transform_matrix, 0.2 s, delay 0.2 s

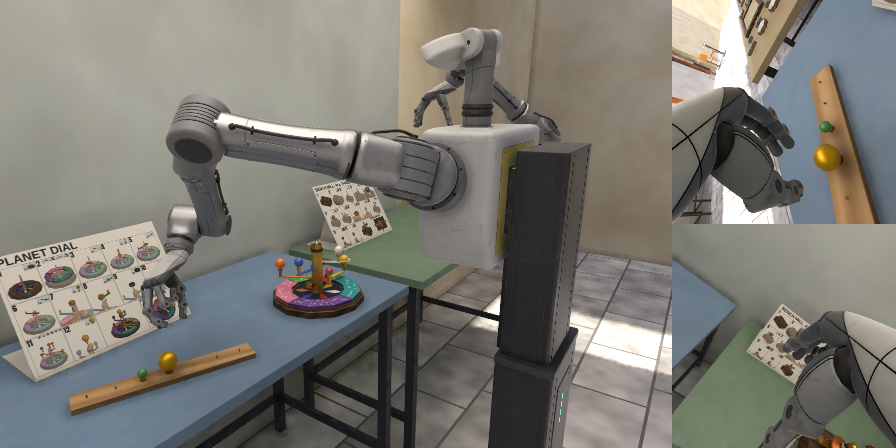R 408 -525 521, 0 0 -100, 100 0 0, 104, tips 9 -10 133, 25 112 135, 7 113 135, -11 113 131. L 558 461 138, -39 1 -92, 2 -100 -2, 36, tips 14 -24 134, 26 -77 135, 7 -77 135, -11 -43 71. Base. Camera -329 1010 611, 58 -77 -26, -80 -60 -1
right matrix: 0.000 1.000 -0.001 0.408 1.000 0.000 0.002 -0.525 0.002 -0.001 -1.000 0.521; gripper: 0.104; thumb: 0.009 -0.010 0.133; index: 0.025 0.112 0.135; middle: 0.007 0.113 0.135; ring: -0.011 0.113 0.131
left matrix: 0.921 0.021 -0.388 0.558 0.026 -1.000 0.007 0.461 -0.388 -0.017 -0.922 0.138; gripper: 0.036; thumb: 0.014 -0.024 0.134; index: 0.026 -0.077 0.135; middle: 0.007 -0.077 0.135; ring: -0.011 -0.043 0.071
base: 0.000 0.000 0.000

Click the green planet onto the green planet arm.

right matrix: 0.000 1.000 -0.002 0.409 1.000 0.000 0.001 -0.525 0.001 -0.002 -1.000 0.522
left matrix: 0.917 0.142 -0.373 0.571 0.140 -0.990 -0.034 0.532 -0.374 -0.021 -0.927 0.097; thumb: 0.014 -0.024 0.133; index: 0.026 -0.076 0.135
